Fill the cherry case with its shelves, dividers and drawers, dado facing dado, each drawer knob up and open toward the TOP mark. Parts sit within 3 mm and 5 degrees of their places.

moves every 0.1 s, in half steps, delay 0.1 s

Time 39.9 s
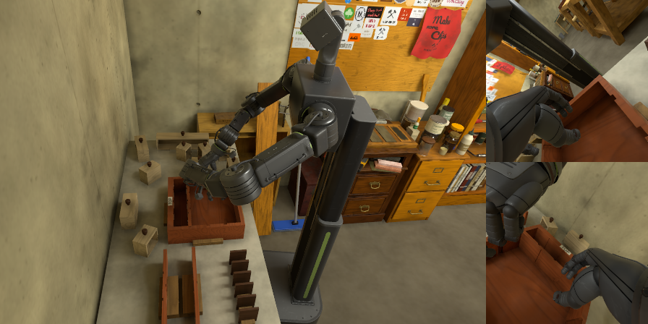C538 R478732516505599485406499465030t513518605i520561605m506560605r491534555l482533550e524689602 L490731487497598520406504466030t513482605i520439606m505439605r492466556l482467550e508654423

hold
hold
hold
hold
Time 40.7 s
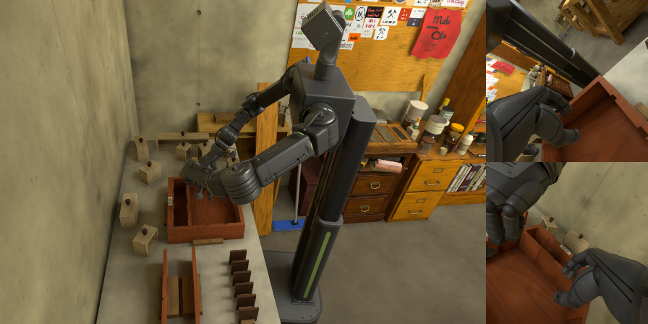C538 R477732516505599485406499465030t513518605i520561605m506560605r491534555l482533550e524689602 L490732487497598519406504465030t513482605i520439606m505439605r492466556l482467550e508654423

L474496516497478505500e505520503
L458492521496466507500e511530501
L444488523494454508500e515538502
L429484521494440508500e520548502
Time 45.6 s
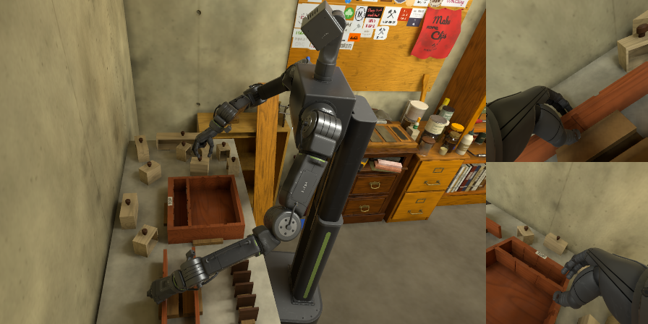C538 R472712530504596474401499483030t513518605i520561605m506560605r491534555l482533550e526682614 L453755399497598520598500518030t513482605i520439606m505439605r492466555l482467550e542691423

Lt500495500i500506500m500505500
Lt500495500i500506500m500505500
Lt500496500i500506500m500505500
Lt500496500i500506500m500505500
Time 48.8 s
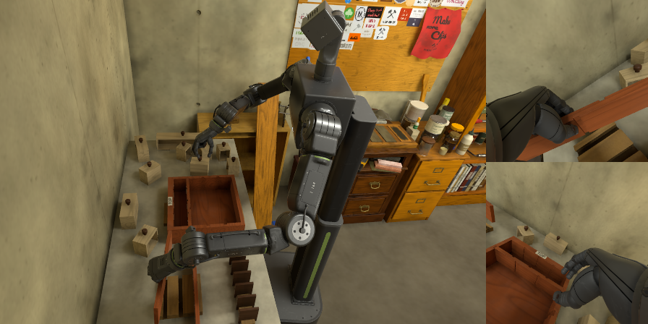C538 R472712530504596474401500483030t513518605i520561605m506560605r491534555l482533550e526682614 L454728400497598520599500517007t513475605i522457606m506454605r492464547l482465543e550686414

hold
hold
L504496513
L508496525500498500500
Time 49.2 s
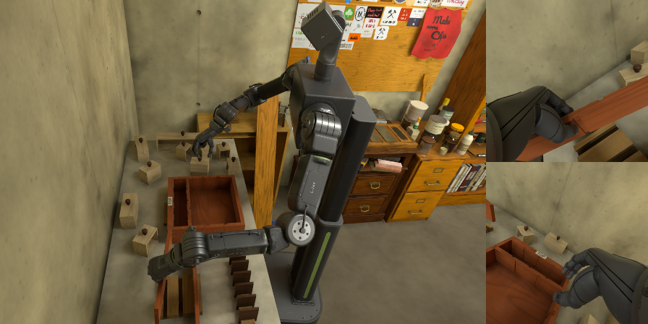C538 R472712530504596474401500483030t513518605i520561605m506560605r491534555l482533550e526682614 L454728400497598520599500517007t513475605i522457606m506454605r492464547l482465543e550686414

L511496543
L515496556
L518496572502498499500
L522498587502496499500
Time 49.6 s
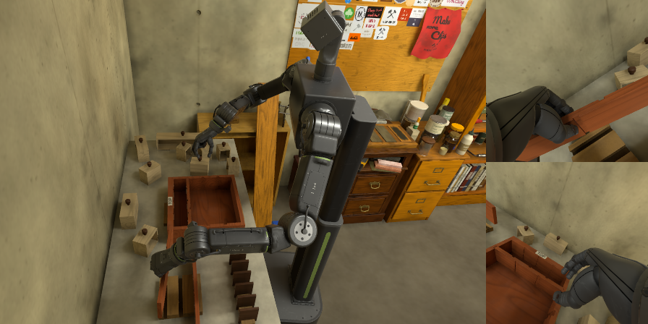C538 R472712530504596474401500483030t513518605i520561605m506560605r491534555l482533550e526682614 L455727407497598520598500518007t513475605i522457606m506454605r492464547l482465543e554688416

L525498603t505480493
L529496617502496499500
L530496629502496499500
L533496636504496499500
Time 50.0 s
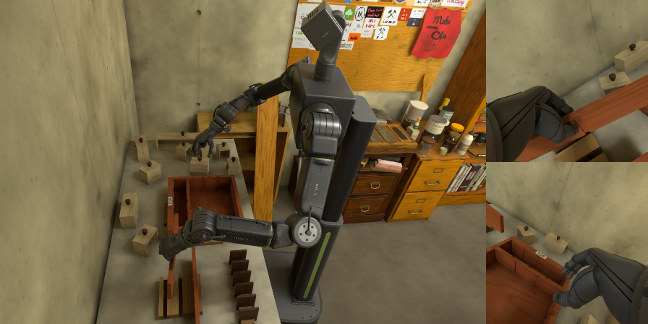C538 R472712530504596474401500483030t513518605i520561605m506560605r491534555l482533550e526682614 L458727421497598520598499520007t513475605i522456606m506454605r492464547l482465543e558692419

L534496640504494499500
L534496642
L534498642502496499500
L533498643502496499500
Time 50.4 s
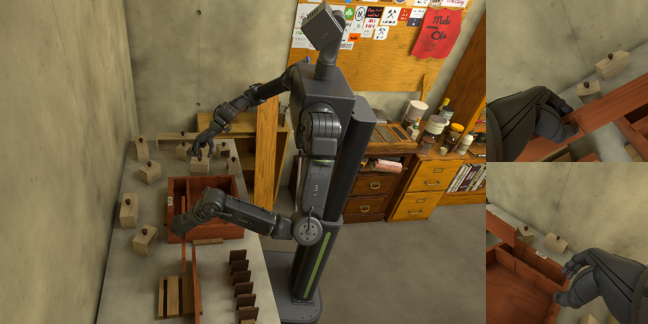C538 R472712530504596474401500483030t513518605i520561605m506560605r491534555l482533550e526682614 L464727444496598521597499523007t514475605i522456606m506455605r492464547l482465543e562699427

L532498641502494499500
L533498638
L532500633504496499500
L532502626503496497500
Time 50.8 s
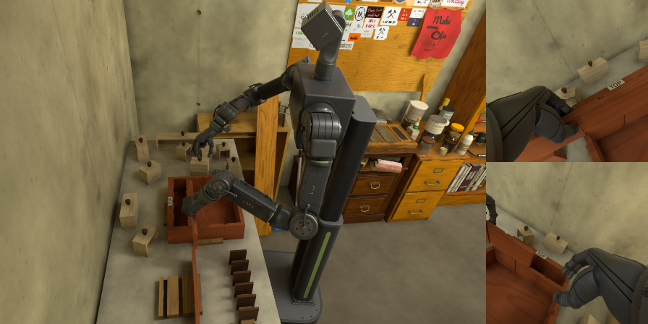C538 R472712530504596474401500483030t513518605i520561605m506560605r491534555l482533550e526682614 L469727467496598522597498526007t514475605i522456606m506455605r492464547l482465543e563705440

L529504617
L525504605502496499500e498516561
L523504589e497510547
L520504573502498499500i495513495
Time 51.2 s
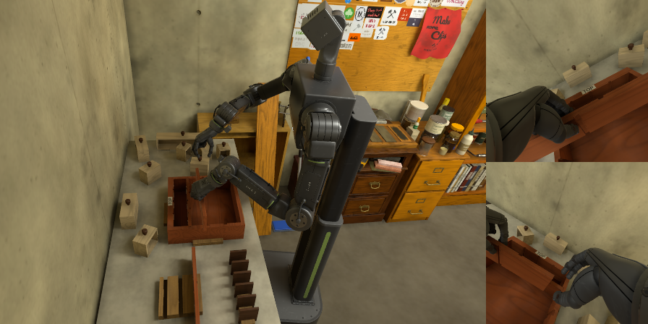C538 R472712530504596474401500483030t513518605i520561605m506560605r491534555l482533550e526682614 L474728488497597523596497528007t514475605i522456606m506455605r492464547l482465543e563709452

L517504556
L512504540
L507502523502500499500e504504526
Lm499505498e503502518
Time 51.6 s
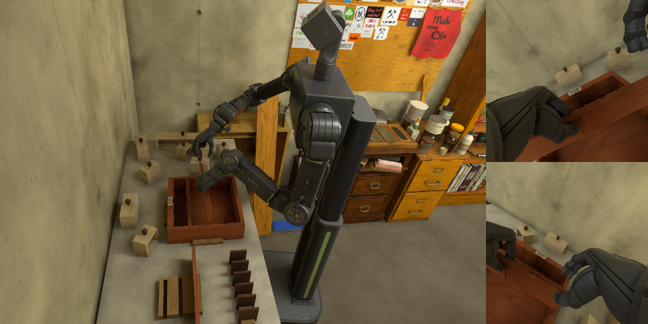C538 R472712530504596474401500483030t513518605i520561605m506560605r491534555l482533550e526682614 L476729498497597523596496529007t514475605i521457606m506455605r492464547l482465543e564710458

L503498503
hold
hold
hold
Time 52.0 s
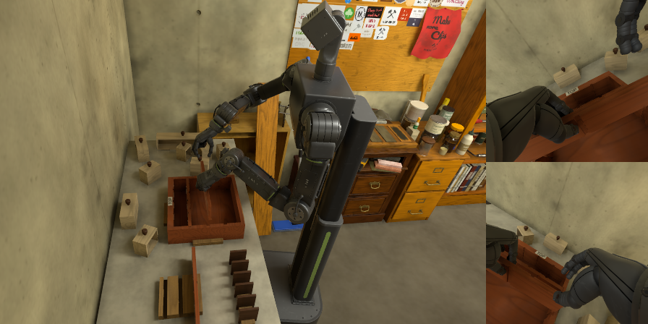C538 R472712530504596474401499483030t513518605i520561605m506560605r491534555l482533550e526682614 L477729500497597524596496529007t513475605i521457606m505454605r492464547l482465543e564710461

hold
L501500498
L503500495
hold
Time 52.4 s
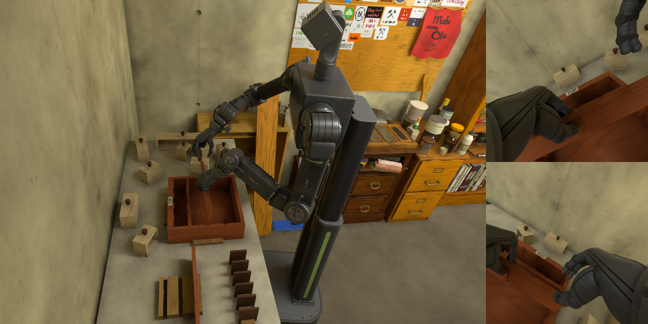C538 R472712530504596474401500483030t513518605i520561605m506560605r491534555l482533550e526682614 L477729500497597524596496529007t513475605i521457606m505455605r492464547l482465543e564710461

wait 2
L502498499
hold
R502502499
R500518500
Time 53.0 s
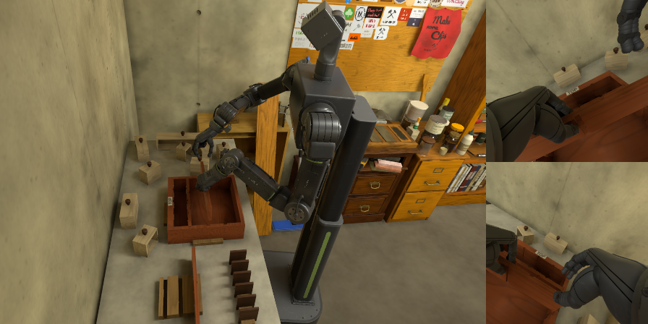C538 R472712530504596474401499483030t513518605i520561605m506560605r491534555l482533550e526682614 L477730499497597524596496529007t513475605i521457606m505455605r492464547l482465543e564710460

R496538499500498500500e504504501
R494554500500496500500
R493562498
R496558499500496500500
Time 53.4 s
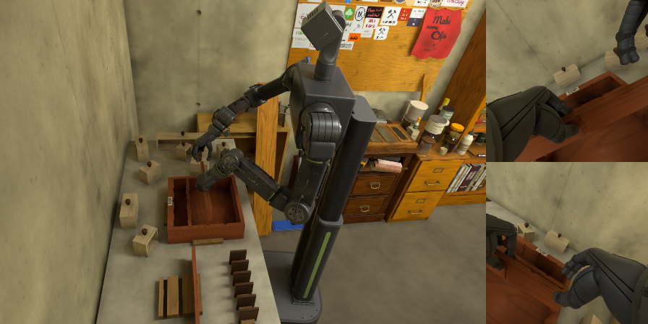C538 R471719530505596474402500482030t513518605i520561605m506560605r491534555l482533550e526683614 L477730499497597524596496529007t513475605i521457606m505455605r492464547l482465543e564710460

R499554498
R502546499
R502540499
R502526501
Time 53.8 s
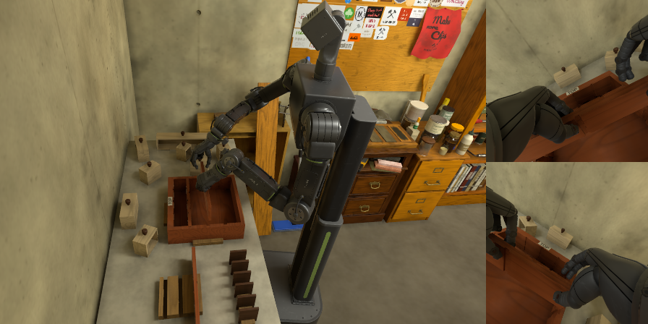C538 R471728530505596474402500480030t513518605i520561605m506560605r491534555l482533550e528686612 L477730499497597524596496529007t513475605i521457606m505455605r492464547l482465543e564710460

hold
R502502499
Rt499503500i500497500m500498500
Rt499505500i500495500m500495500
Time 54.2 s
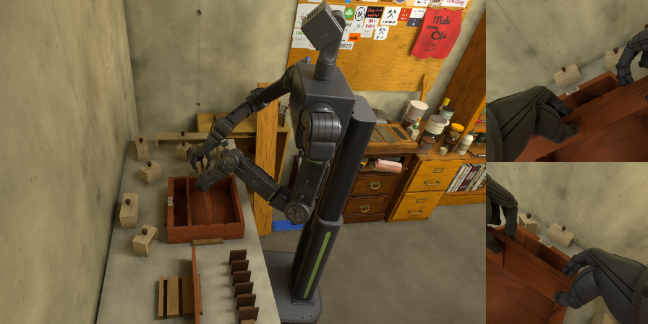C538 R471731530505596474402500480030t513518605i520561605m506560605r491534555l482533550e529687612 L477730499497597524596496529007t513475605i521457606m505455605r492464547l482465543e564710460

Rt500505500i500495500
Rt500505500i500495500m500495500
Rt500505500i500495500m500495500
Rt500504500i500495500m500495500
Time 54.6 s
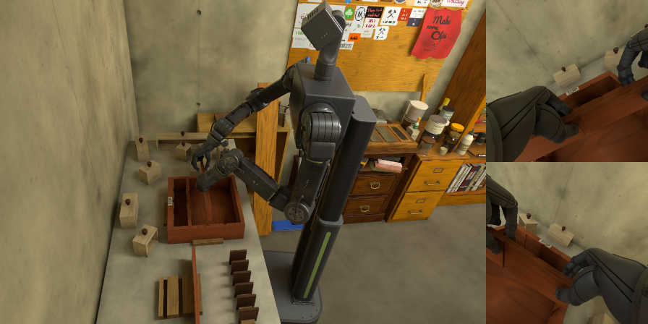C538 R471731530505596474402500480018t513524605i520555605m506555605r491534555l482533550e529687612 L477730499497597524596496529007t514475605i521457606m505455605r492464547l482465543e564710460

Rt500505500i500495500m500495500
Rt500505500i500495500m500495500
Rt500505500i500495500m500495500
Rt500502499i500498499m500499499
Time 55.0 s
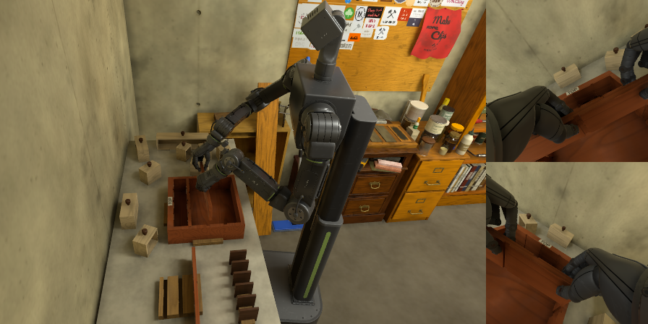C538 R471731530505596474402500480010t513527605i520549606m506550606r491534555l482533550e529687612 L477730499497597524596496529007t514475605i521457606m505455605r492464547l482465543e564710460

Rt501508497i499497498m499497498r500500499l500500499
Rt501514495i499495498m499495497r500500497l500500498
Rt502517494i498493498m499493497l501500498
Rl501501498
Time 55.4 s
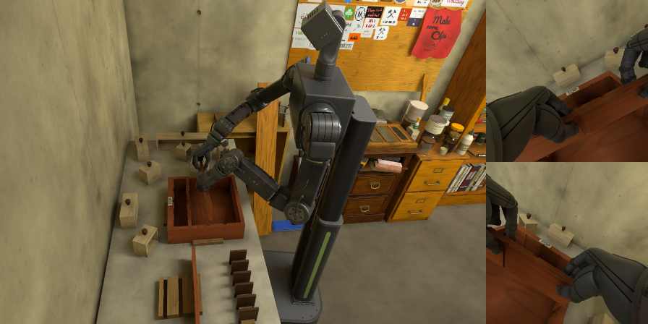C538 R471731530505596474402500480008t513529604i520549605m505549605r491534554l482533549e529687612 L477730499497597524596496529007t514475605i521457606m505455605r492464547l482465543e564710460

Rr500500498l501501498
Ri499493497r500500498 Lt503479493i495513494
Rr500500498l500500498
hold
Rt501515495r500500498l500500498
hold
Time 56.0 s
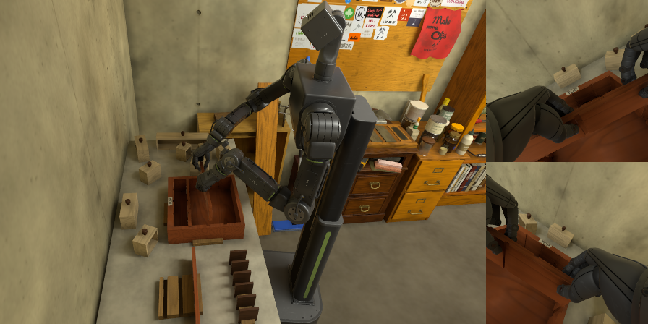C538 R471731530505596474402500480007t512529604i520549605m505549605r492534549l482534544e529687612 L477730499497597524596496529007t514475605i522456606m505455605r492464547l482465543e564710460

hold
Rr500501498l500501499
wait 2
R506504500501504504500 L504504499499502504500e502498485
R511508501502506508500 L504510499500506508500e506496471
R513512500502508508500 L504514499502506508500e503496461
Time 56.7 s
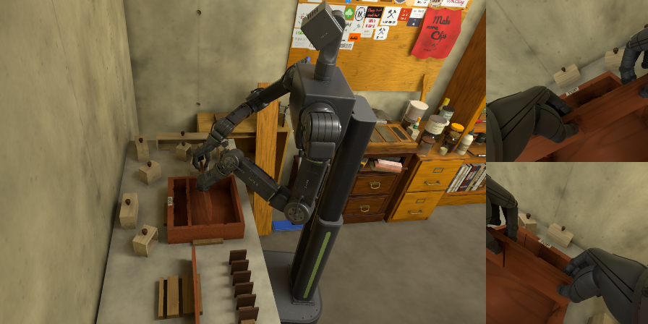C538 R471731530504596474402499481007t512529604i520549605m505549605r492535548l482534544e529687612 L477730499496597523596497529007t514475605i522456606m505455605r492464547l482465543e564710460

R513512500502508506500 L503514497504506505500e497494463
R508510500 L501510498502506501500
R506506498 L499508498
R504504499502502499500
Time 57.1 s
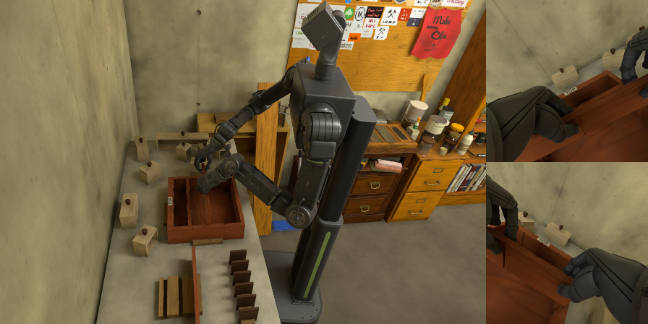C538 R472733530500597475401496485007t512529604i520549605m505549605r492535548l482534544e532689611 L477732499494597525597499525007t514475605i522456606m505455605r492464547l482465543e565709454

hold
hold
hold
R502500501 L504500501502500501500
R501502502 L504502501
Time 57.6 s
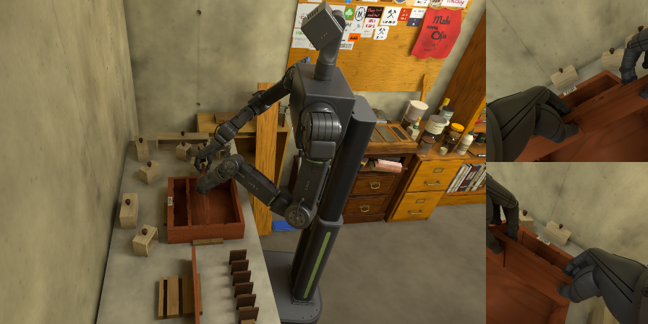C538 R472733530500597475401497486007t512529604i520549605m505549605r492535548l482534544e532689611 L476733499494597525597499525007t513475605i522456606m505455605r492464547l482465543e564709454

R501504502500498500500 L502504501
R502506499 L502504501500500500500
R502506499 L502504499
R502506499 L502504499499498498500
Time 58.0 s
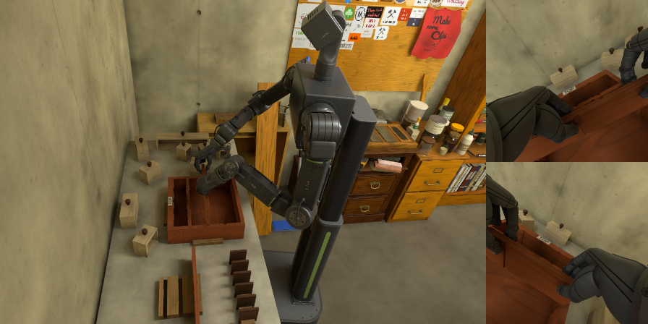C538 R472734530500597475401497485007t512529604i520549605m505549605r492535548l482534544e532689611 L477734499494596526597499525007t513475605i522456606m505455605r492464547l482465543e565709454

R502504501 L502502499500500500500
R504504501500502500500 L502502501
R504504501 L502502501
R502504501498500501500 L502502499500500500500
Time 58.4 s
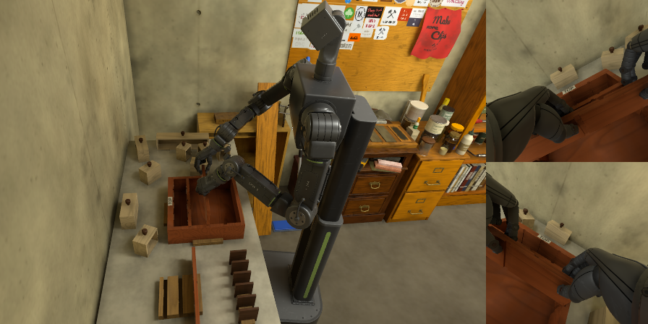C538 R472735530500597475401497485007t512529604i520549605m505549605r492535548l482534544e532690611 L477735500494597525597499525007t513475605i522456606m505455605r492464547l482465543e565709454

hold
L502500499
hold
hold
hold
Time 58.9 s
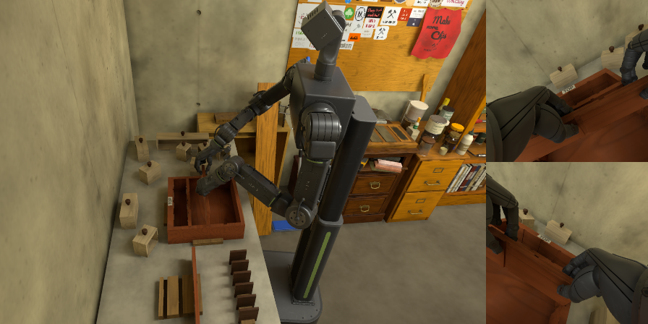C538 R472736530500597475401496485007t512529604i520549605m505549605r492535548l482534544e533690611 L477735500494597525597499525007t513475605i522456606m505455605r492464547l482465543e565709454

R502498501502500499500 L502498501
R501500502 L501498504
L501500504
R501500502502500499500 L501500502502500499500
hold
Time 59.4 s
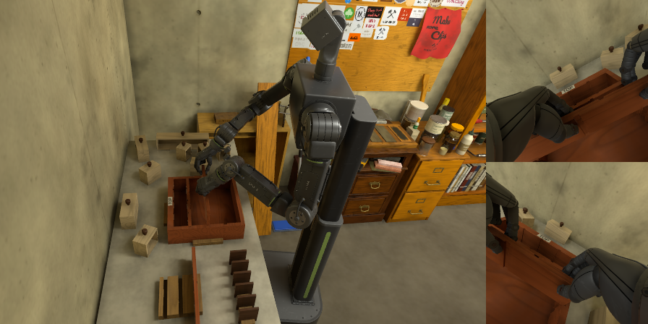C538 R472736531501597475401497485007t512529604i520549605m505549605r492535548l482534544e533690611 L476735500494597525597499525007t513475605i522456606m505455605r492464547l482465543e565709454

L502502499
R502498499502500501500 L501502498502500499500
R502500499
R502500499 L504502499502500501500
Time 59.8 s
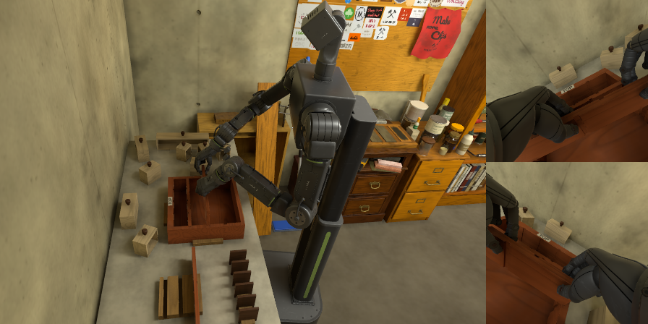C538 R472736531501597476401497485007t512529604i520549605m505549605r492535548l482534544e533690611 L476736500495596526597498525007t513475605i522456606m505455605r492464547l482465543e565709454

R504500499 L504502499502498501500
R504502499502500499500 L504504499
R503502497 L501504498502500501500
R501504498 L501506498
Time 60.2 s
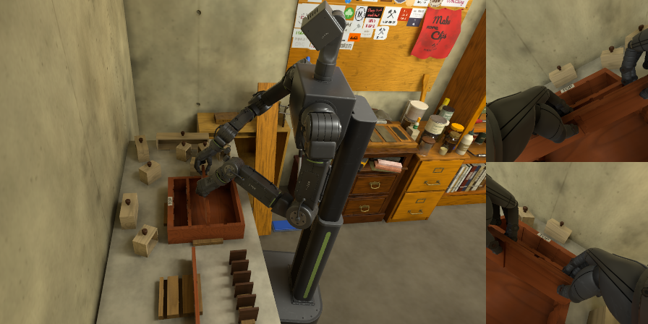C538 R472736531501597477401497485007t512529604i520549605m505549605r492535548l482534544e533690610 L477737500494596527597498526007t513475605i522457606m505454605r492464547l482465543e566709454

R501504498502500501500 L501506496
hold
R503502497
R504500499500500500500
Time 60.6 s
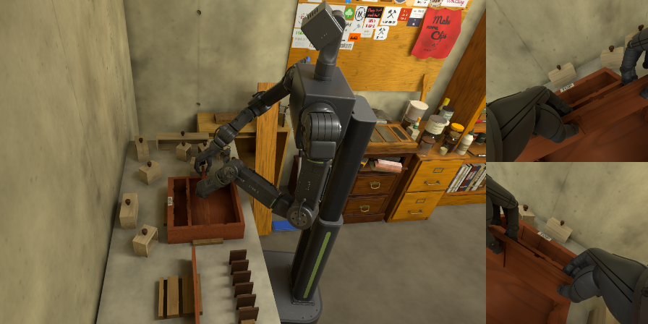C538 R472737530500598478401497485007t512529604i520549605m505549605r492535548l482534544e532690610 L476738500494596528597499525007t513475605i522457606m505455605r492464547l482465543e566709453

hold
hold
R502508499 L502506499t502479492
R502518499501500502500 L502516499
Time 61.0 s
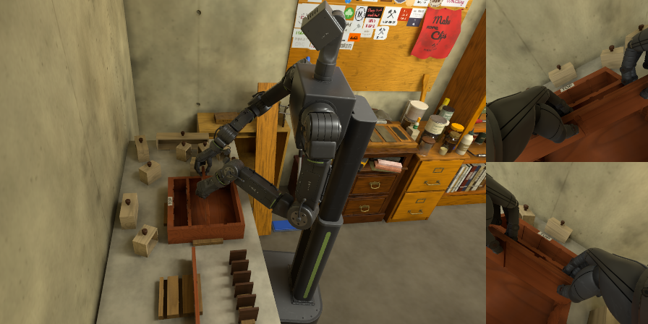C538 R472737530500598478401497485007t512529604i520549605m505549605r492535548l482534544e532691610 L476738499494596528597499525007t513475605i522457606m505455605r492464547l482465543e566709453

R502532499 L504530499501500502500
R502540499 L504540499
R502546501e504508493 L504548499
R501550502 L504550499
